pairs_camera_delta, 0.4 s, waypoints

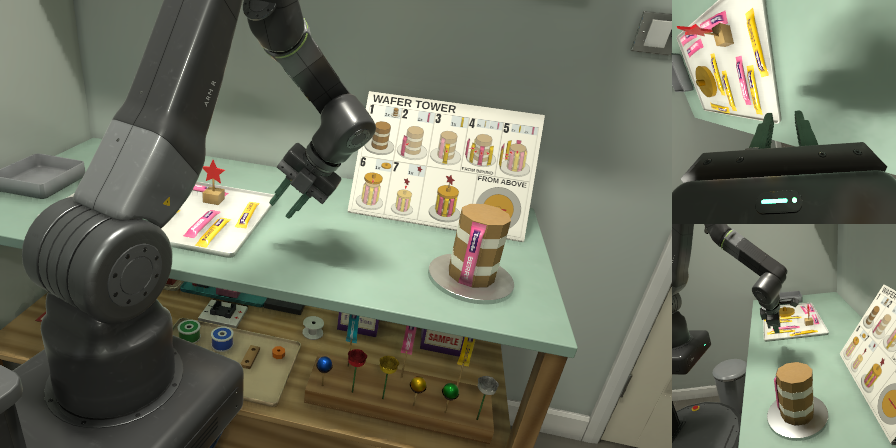R -104 -37 1037, -57 61 55, 77 63 10, 30. Base. Camera 561, 9 -88 -46

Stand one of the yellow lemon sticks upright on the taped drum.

position x=-98 y=-17 z=+45 rotation rx=-18.9 ry=-2.4 rz=-15.9 | base forward=+0 left=+0 turn_left=+0.0
